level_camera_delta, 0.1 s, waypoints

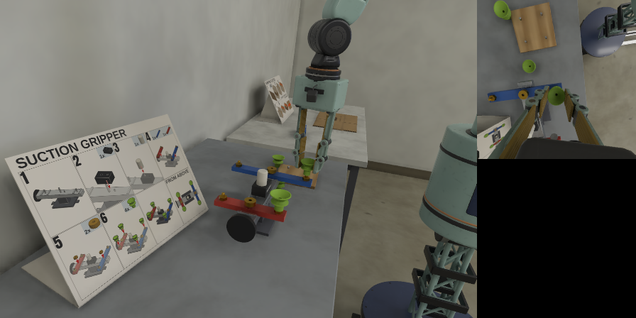R 226 342 841, 0 100 0, 80 0 -60, 43. Base. Camera 500, 2 38 92, 100 -6 0

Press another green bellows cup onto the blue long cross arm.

R500502500500500500499 B500500500
